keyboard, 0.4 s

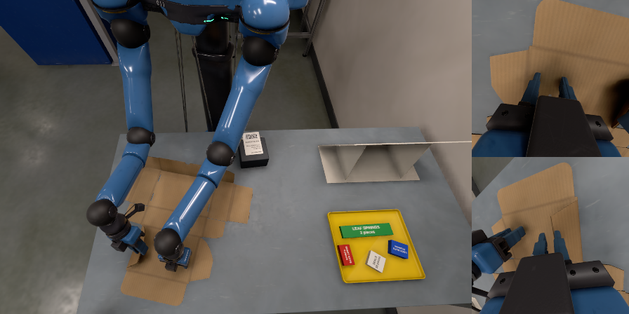R -320 827 61, 22 91 -36, -94 30 17, 18. L -190 877 20, -4 98 -21, -98 0 19, 40. Base. Camera 894, 1 89 46, 100 -2 0

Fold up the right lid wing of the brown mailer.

R> d9 f24 s2 l1
